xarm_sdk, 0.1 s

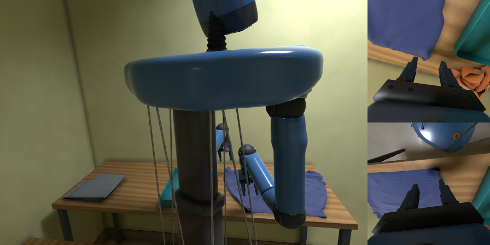R 269 -8 115, 16 0 -99, -56 82 -9, 50. L 527 285 126, 26 8 -96, -55 83 -8, 55. Base. Camera -660 -448 746, 72 65 -25, 66 -75 -7
right.set_servo_cartesian([269.3, -8.5, 115.0, -174.7, 7.9, -145.0])
right.set_gripper_position(451)
left.set_servo_cartesian([526.9, 284.7, 126.3, -175.2, 15.1, -145.5])
left.set_gripper_position(499)
base.move(0.0, 0.0, 0.0)

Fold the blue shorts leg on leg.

right.set_servo_cartesian([269.2, -9.8, 115.0, -174.8, 8.0, -145.0])
left.set_servo_cartesian([526.6, 283.4, 127.0, -175.3, 15.2, -145.5])
base.move(4.0, 26.8, -2.9)
